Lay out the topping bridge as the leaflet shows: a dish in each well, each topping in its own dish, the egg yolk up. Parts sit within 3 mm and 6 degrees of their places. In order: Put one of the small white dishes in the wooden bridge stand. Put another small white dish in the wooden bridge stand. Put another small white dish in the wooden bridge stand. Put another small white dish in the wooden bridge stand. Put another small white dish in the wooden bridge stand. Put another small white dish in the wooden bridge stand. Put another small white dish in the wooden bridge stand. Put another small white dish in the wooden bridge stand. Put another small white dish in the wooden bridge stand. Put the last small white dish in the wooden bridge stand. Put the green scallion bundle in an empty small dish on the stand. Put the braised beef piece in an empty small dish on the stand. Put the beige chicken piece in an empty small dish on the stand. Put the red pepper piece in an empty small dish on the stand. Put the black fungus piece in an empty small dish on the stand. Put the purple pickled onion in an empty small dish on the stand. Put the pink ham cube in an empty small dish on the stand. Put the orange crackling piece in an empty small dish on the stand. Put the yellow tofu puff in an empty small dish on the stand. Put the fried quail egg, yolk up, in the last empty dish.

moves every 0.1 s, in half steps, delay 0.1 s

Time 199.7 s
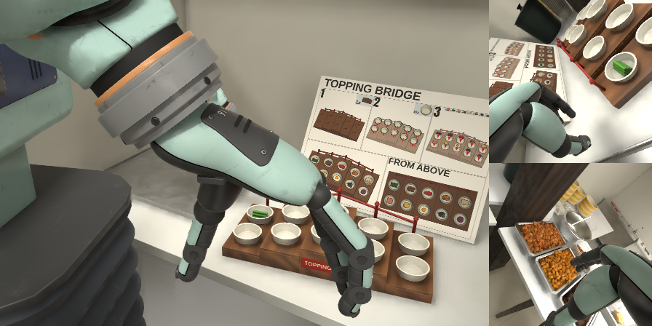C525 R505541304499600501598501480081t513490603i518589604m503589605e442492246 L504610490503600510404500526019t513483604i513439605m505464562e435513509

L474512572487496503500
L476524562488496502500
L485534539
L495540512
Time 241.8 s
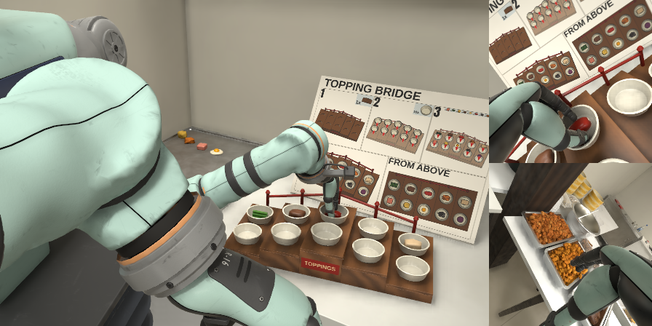C525 R505563304499600501598501480081t513490603i518589604m503589605e443515245 L547614446519598493463500407011t513476605i513444606m506463560e464605438

hold
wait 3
L498494501
L498488501e506498508
L497480500m500500501
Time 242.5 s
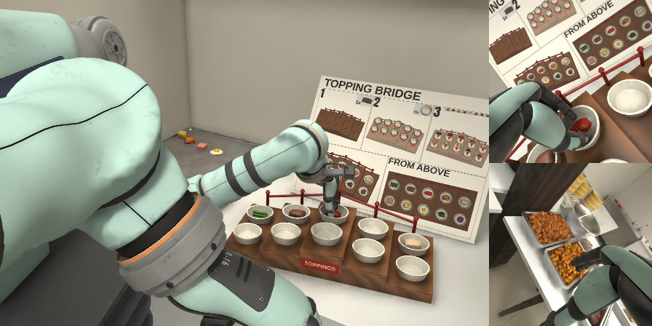C525 R505563304499600501598501480081t513490603i518589604m503589605e443515245 L547614446519598493463500407012t513478605i513444606m506463561e464605438

L494474502t500500499e508496504
L484470509500500503500
L470472515501502504500i500501500
L456482522502502506500
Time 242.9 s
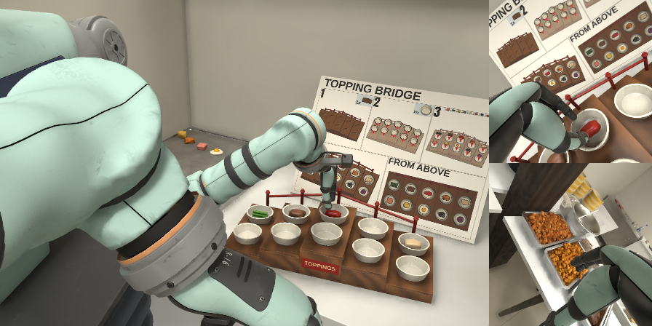C525 R505563304499600501598501480081t513490603i518589604m503589605e443515245 L545609447518598493463500407012t513478604i513444606m506463562e465604438

L444494527503502510500
L441506526503502510500e461510507
L446514522505500509500
L466520516
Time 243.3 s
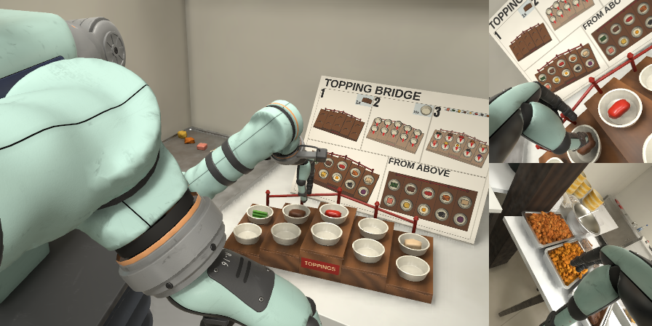C525 R505563304499600501598501480081t513490603i518589604m503589605e443515245 L533609452512599495461500408012t513478604i513444606m506463562e458606438

L487522506
L497518503500500503500
L498510501
L498504501
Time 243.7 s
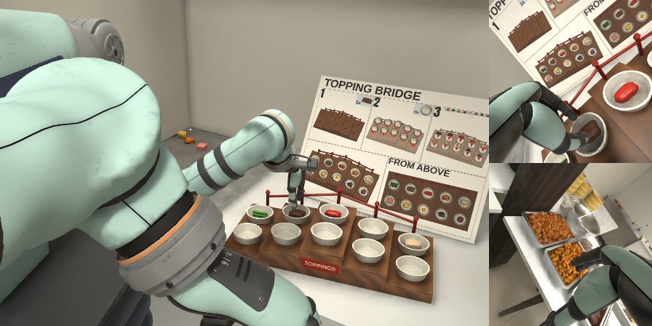C525 R505563304499600501598501480081t513490603i518589604m503589605e443515245 L530613453510599496462500408012t513478604i513444606m506463562e453607440

hold
hold
L498504501
L500510500
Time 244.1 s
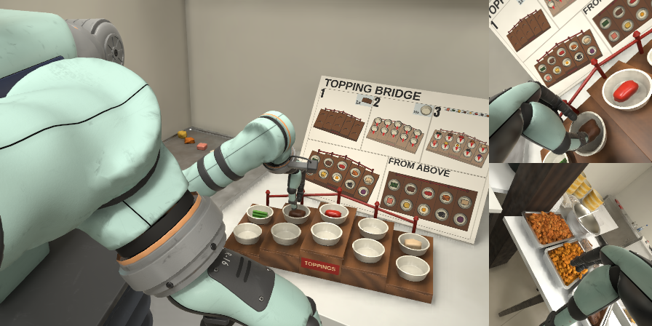C525 R505563304499600501598501480081t513490603i518589604m503589605e443515245 L530614453509599496462500408012t513478604i513444606m506463562e452607440

L500512500e493500516
L498514501
L498512501
L497508500
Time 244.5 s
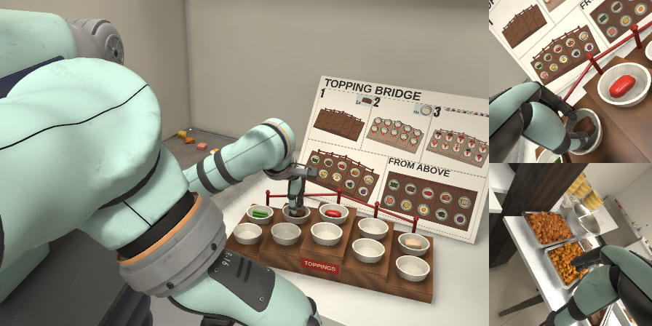C525 R505563304499600501598501480081t513490603i518589604m503589605e443515245 L530617453509599496462500408012t513478604i513444606m506463562e451607443

L497504500
L498502501
L498500501
L497498500t500499500
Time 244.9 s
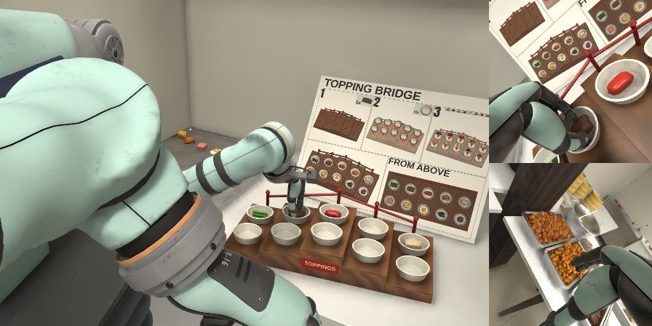C525 R505563304499600501598501480081t513490603i518589604m503589605e443515245 L530619453509599496462500408012t513478604i513444606m506463562e450607444

hold
L497498500i500500499
hold
L497498500
L497498500
Lt500498500i500502500
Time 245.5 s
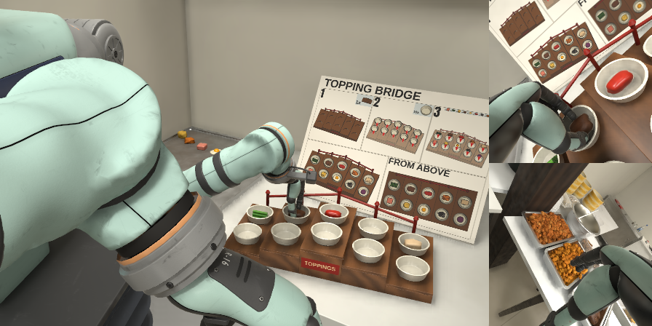C525 R505563304499600501598501480081t513490603i518589604m503589605e443515245 L530619453509599496462500408012t513477604i513444605m506463562e450607443

Lm500501499
Lm500500498
Lt500498500
L498492501i500502500m500500498
L498484501
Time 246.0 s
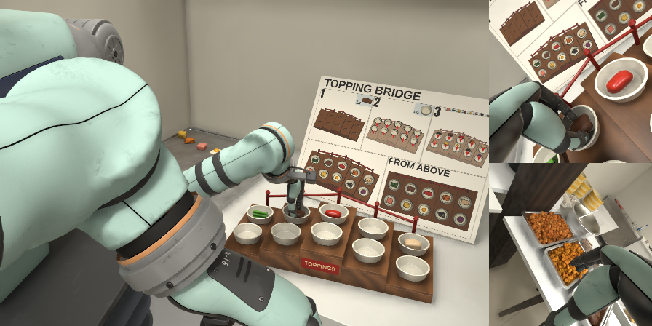C525 R505563304499600501598501480081t513490603i518589604m503589605e443515245 L530619453509599496462500408011t513477605i513444605m506463560e450607443

L498476501
L498468504t500502500i500499500m499500502
L499458511i500498500
L499454524500498500500
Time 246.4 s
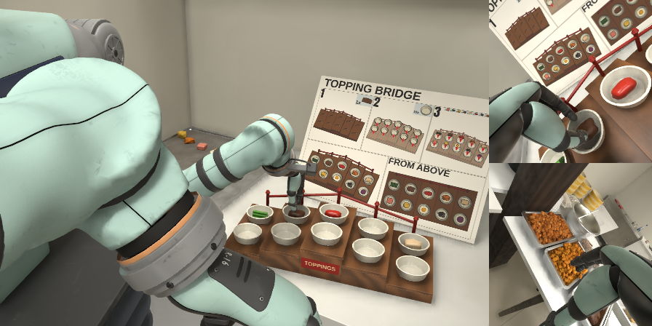C525 R505563304499600501598501480081t513490603i518589604m503589605e443515245 L530614453510599496462500408008t513475604i513446605m506463560e452607441

L502460548501492502500m500500502e532494504
L501468570503490503500m500500501
L499478582503490503500
L499486585501490502500e515488542
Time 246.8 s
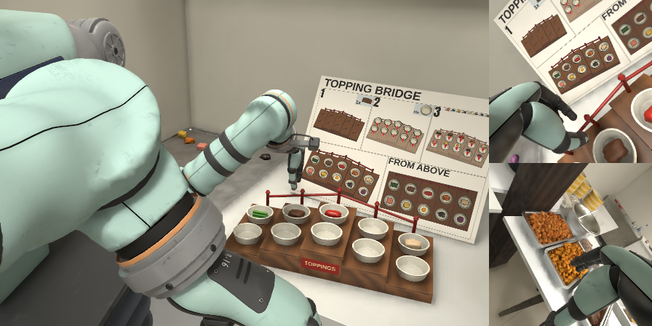C525 R505564304499600501598501480081t513490603i518589604m503589605e443515245 L530605463508600496466500406011t513477604i513444605m505463562e458606441

L500492587501490502500
L498494588503490503500
L497494586503490503500e506484553
L496496585501490502500
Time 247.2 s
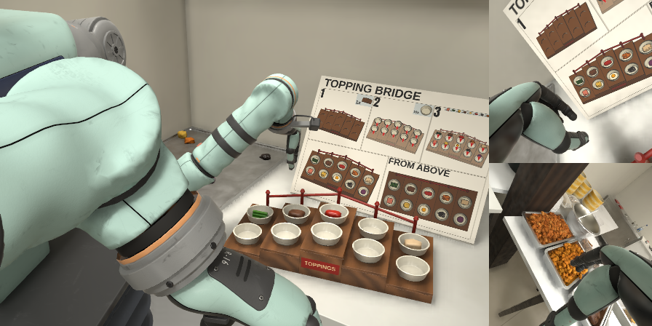C525 R505563304499600501598501480081t513490603i518589604m503589605e443515245 L530604483506600498473499404011t513477604i513444605m505463562e462603450

L493498585501490502500e497482558
L492498583503490503500
L490498584501492502500
L487498584501492502500
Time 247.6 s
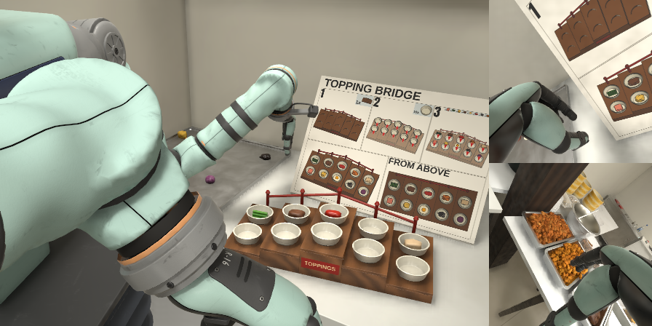C525 R505564304499600501598501480081t513490603i518589604m503589605e443515245 L529604502504600499481499402011t513477604i513444605m505463562e462599463

L486498583501492502500e487472553
L483500582503492500500
L480504582503494500500
L479510581501494502500
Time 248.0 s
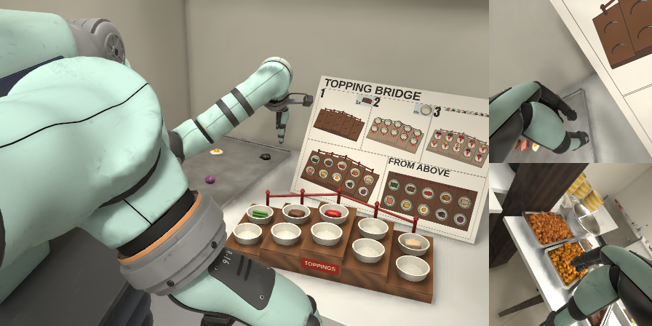C525 R505563304499600501598501480081t513490603i518589604m503589605e443515245 L527604521503600499487499401011t513477604i513444605m505463562e460593474

L479514578501494502500
L478520576501494502500e481470540
L476528570501494502500
L477536559503494500500
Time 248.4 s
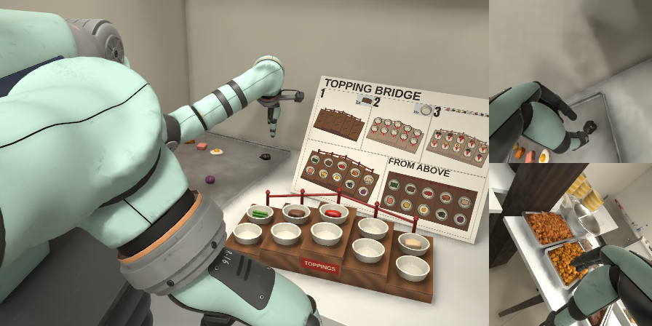C525 R505563304499600501598501480081t513490603i518589604m503589605e443515245 L522608538501600499492499400011t513477604i513444605m505463562e456587483

L486542536
L493546514
L496538501
L497530497
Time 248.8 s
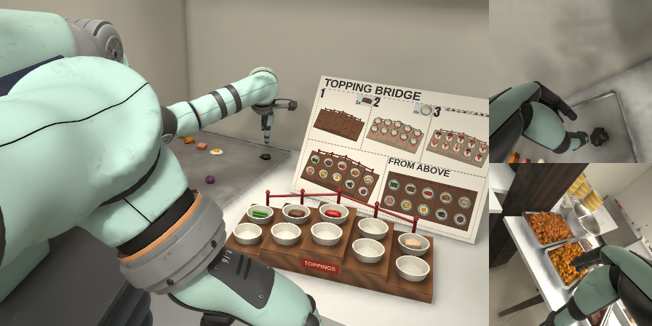C525 R505563304499600501598501480081t513490603i518589604m503589605e443515245 L519618548500600500494500400011t513477604i513444605m505463562e454584486

L497522497500500500500
L499514498
hold
L499498498
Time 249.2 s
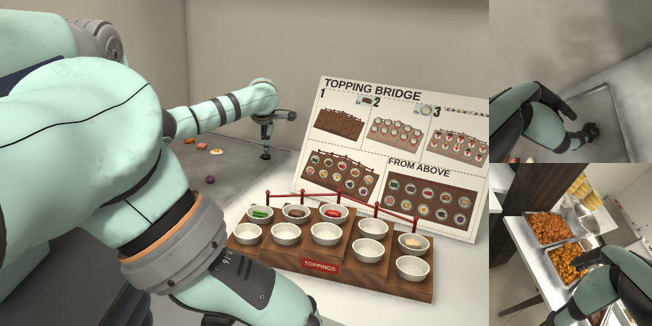C525 R505563304499600501598501480081t513490603i518589604m503589605e443515245 L519624547500600500494500400011t513477604i513444605m505463562e454585485

hold
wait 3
L497496497
hold
hold
